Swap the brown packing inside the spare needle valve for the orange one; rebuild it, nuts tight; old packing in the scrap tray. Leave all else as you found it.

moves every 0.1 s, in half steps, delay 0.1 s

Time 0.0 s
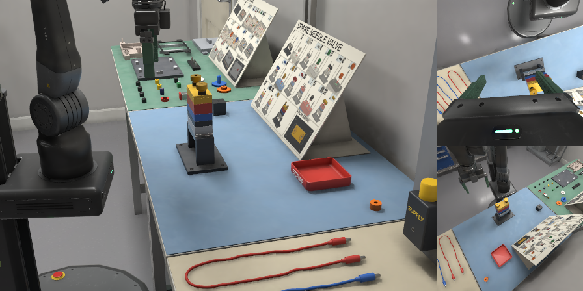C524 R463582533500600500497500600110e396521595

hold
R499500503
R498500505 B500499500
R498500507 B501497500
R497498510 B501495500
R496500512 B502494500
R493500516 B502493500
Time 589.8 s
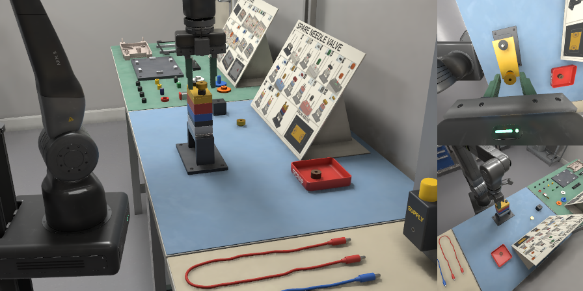C524 R489599553501600501598499518041e402521528

R500500500500440500500
R500500500500440500500
R500500500500438500500
R500500500500438500500
R500500500500438500500
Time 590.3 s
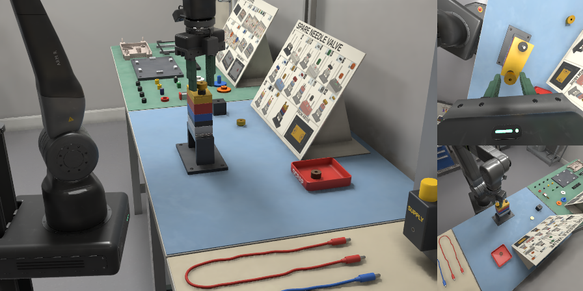C524 R489599553500600501572499569041e402521528

R500500500500438500500
R500500500500438500500
R500500500500440500500
R500500500500440500500
R500500500499438498500
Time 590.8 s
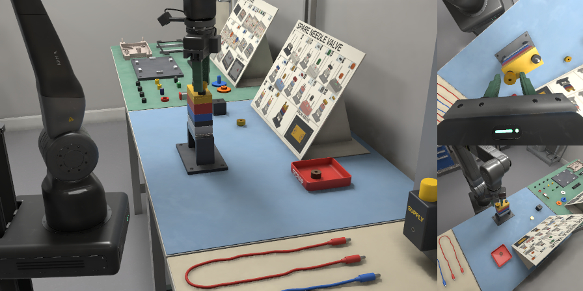C524 R489599553500600501522499597041e402521529

R500498500499438498500
R500498500500438500500
R500500500498438501500
R501500497498440501500
R499500498500440500500
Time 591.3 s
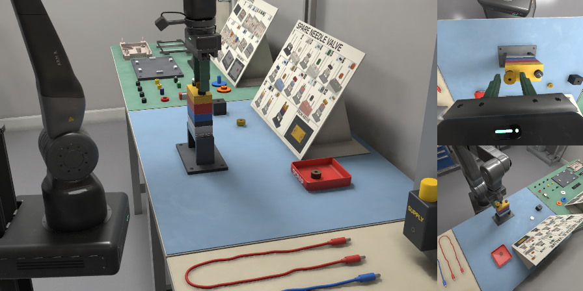C524 R489599553500600500465499594041e403521529

R500500500500438500500
R500500500500438500500
R500500500500450500500
R500500500500474500500
hold
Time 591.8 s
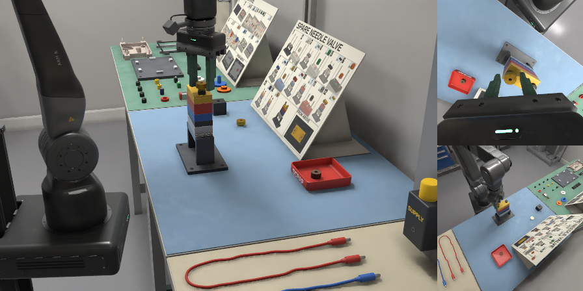C524 R489599553499600500421499562041e403521529

R497500499
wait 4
R500500500500500500497
hold
hold
hold
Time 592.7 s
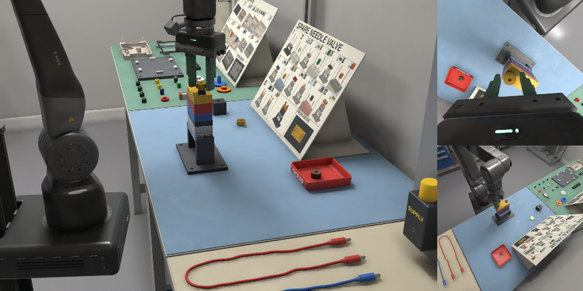C524 R489599552499600500419500559041e402521529

hold
R500500500500500500497
hold
R500498500500500500497
hold
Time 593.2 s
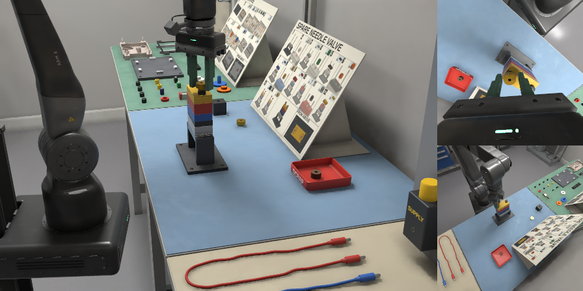C524 R489599553499600500419500559035e403521529

R500500500500500500497
hold
R499500498500500500497
hold
R500500500500500500497
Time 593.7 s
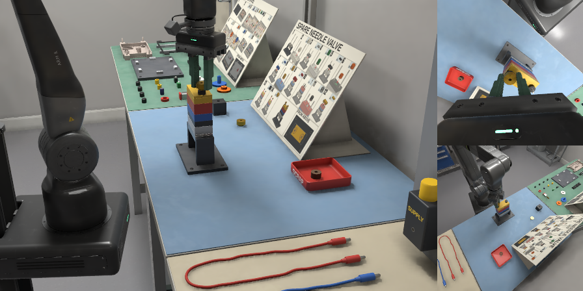C524 R489599552500600500419500559027e402521529

hold
R500500500500500500497
hold
hold
hold
R500500500500500500497
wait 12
R500500500500516500500
R500500500500548500500
R500500500500570500500
R500500500500578500500
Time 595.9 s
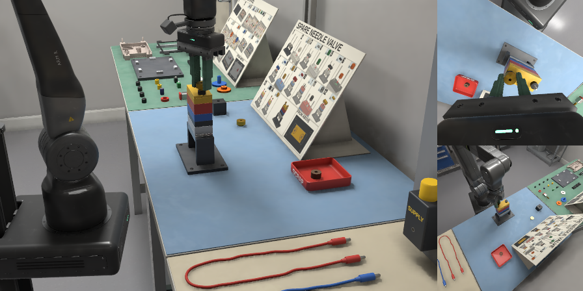C524 R489599552500600500435500576026e403521529

R500500500500580500500
R500500500500580500500
R500500500502580499500
R500500500502580499500
R500500500500578500500
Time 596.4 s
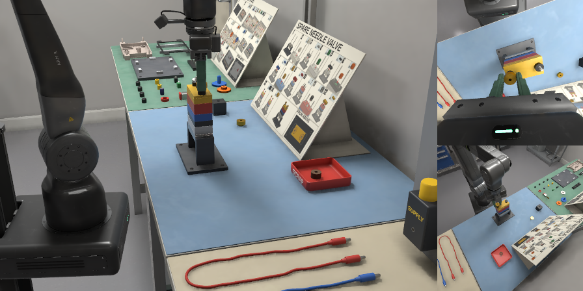C524 R489599553500600501504499600026e402521529

R500500500500578500500
R500500500500580500500
R500500500500580500500
R500500500502580499500
R500500500502580499500
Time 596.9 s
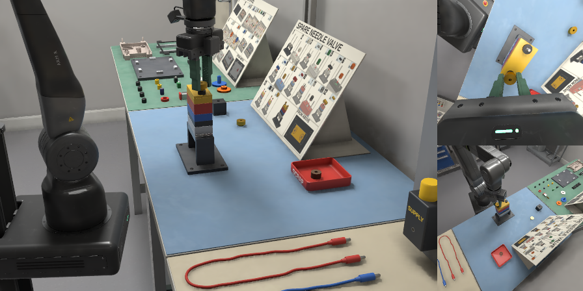C524 R489599553501600500571499571026e402521528

R500500500500580500500
R500500500500578500500
R500500500500578500500
R500500500502580499500
R500500500502580499500
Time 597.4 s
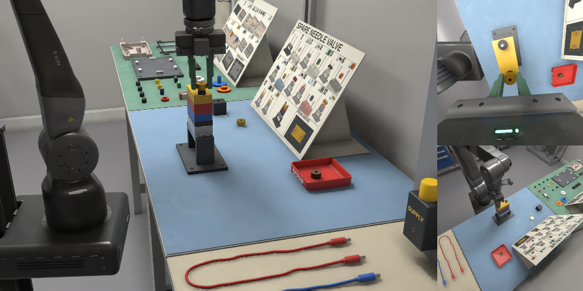C524 R489599553501600500600499504026e402521528

R500500500500580500500
R500500500500580500500
R500500500500564500500
R500500500500532500500
hold
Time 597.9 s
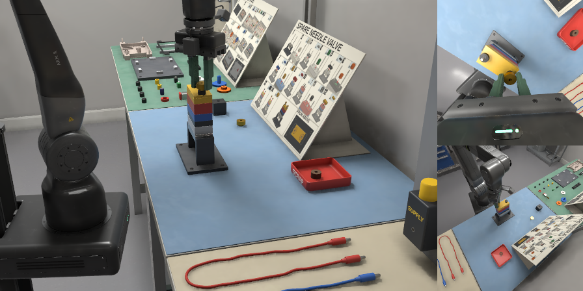C524 R490599553501600500581499442026e402521528

hold
R500500500500500500515
hold
hold
hold
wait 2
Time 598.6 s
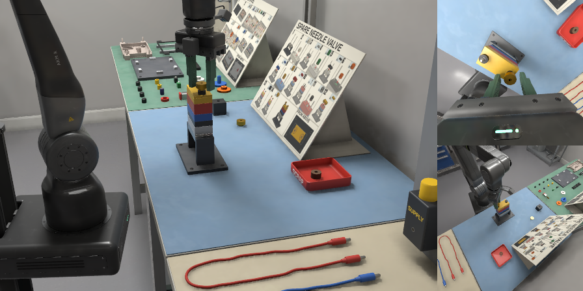C524 R490599553501600500581499441041e402521528

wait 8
R500500500500488500500
R500500500500464500500
R500500500500446500500
R499500498500440500500
R499500498500438500500
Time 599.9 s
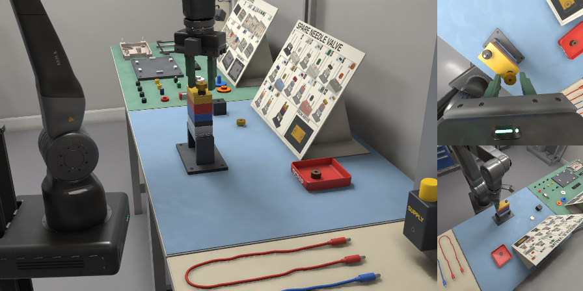C524 R490599553501600500592499461041e402521528

R500498500500438500500
R500498500500438500500
R500500500500438500500
R500500500500438500500
R500500500500438500500
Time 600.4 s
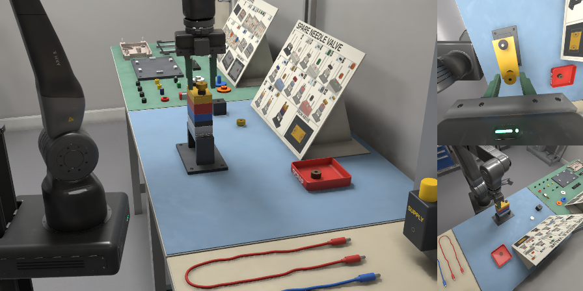C524 R489599553501600501598499519041e402521528

R500500500500440500500
R500500500500440500500
R500500500500438500500
R500500500500438500500
R500500500500438500500
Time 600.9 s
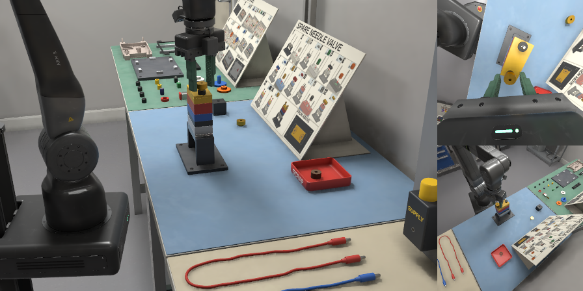C524 R489599553501600501572499569041e402521528

R500500500500438500500
R500500500500438500500
R499500498500440500500
R499500498500440500500
R500500500499438498500
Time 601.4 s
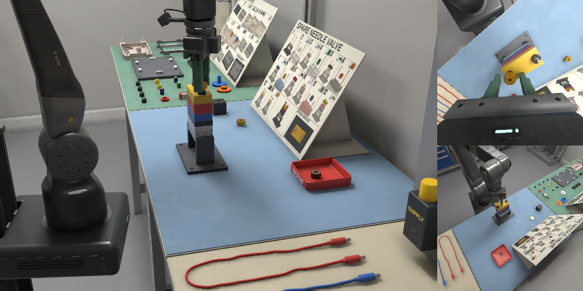C524 R489599553500600502522498598041e402521529

R500498500499438498500
R498498501498438501500
R500500500498438501500
R500500500500438500500
R500500500500440500500
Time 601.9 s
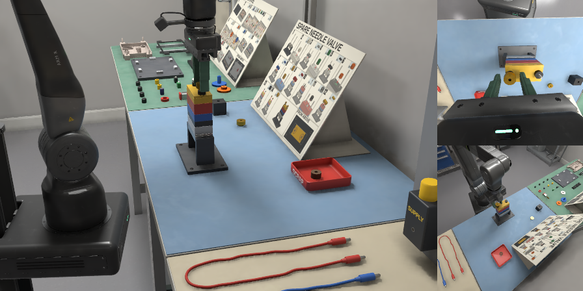C524 R489599553500600501464499593041e402521529

R500500500500440500500
R500500500500438500500
R500500500500450500500
R500500500500474500500
hold
